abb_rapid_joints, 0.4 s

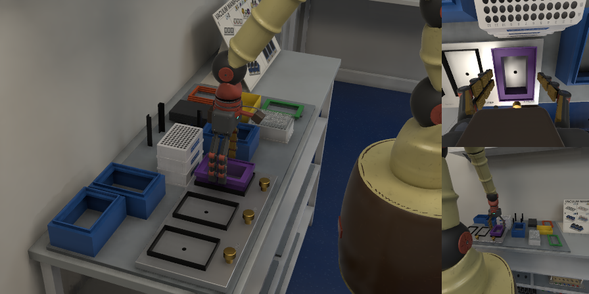R joints 7 8 36 103 0 32 7, 508 -62 939, 0 0 -100, -25 -97 0, 105. Torso joints 262. Base. Camera 443 1133 1752, 5 -84 -53, -100 -8 3
MoveAbsJ [7.4,8.4,36.3,102.7,0.0,32.3,7.1], vmax, fine, tool0;
g_MoveTo 105.1;
Set_torso [261.8];
Set_base [0.0,0.0,0.0];

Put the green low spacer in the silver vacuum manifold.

MoveAbsJ [8.5,6.5,35.2,103.6,0.0,34.5,6.0], vmax, fine, tool0;
Set_base [0.0,0.1,0.0];
